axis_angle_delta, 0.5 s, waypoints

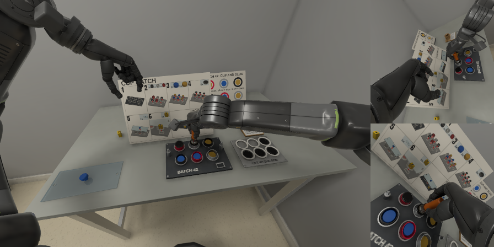R 508 115 99, 10 3 -99, 82 56 10, 13, tips 15 31 124, 24 59 125, 7 59 125, -10 43 56, -22 42 51. L 439 302 301, 0 -1 -100, -82 57 0, 28, tips 15 -17 124, 15 -77 126, 6 -43 74, -10 -40 66, -21 -39 60. Base. Camera 156 29 462, 72 25 -65, 29 -96 -4

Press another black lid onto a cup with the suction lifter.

right position: -1.9 -1.3 -0.2; rotation: 0.58 -0.82 0.00 19.4; gripper: 0.0; thumb: 0.1 2.2 -0.8; index: -0.2 -1.1 -0.4; middle: -0.1 -1.1 -0.5; ring: 0.0 0.0 0.0; little: 0.0 0.0 0.0
left position: 0.0 -0.1 0.0; thumb: 0.0 0.0 0.0; index: 0.0 0.0 0.0; middle: 0.0 0.0 0.0; ring: 0.0 0.0 0.0; little: 0.0 0.0 0.0
base: 0.0 0.0 0.0
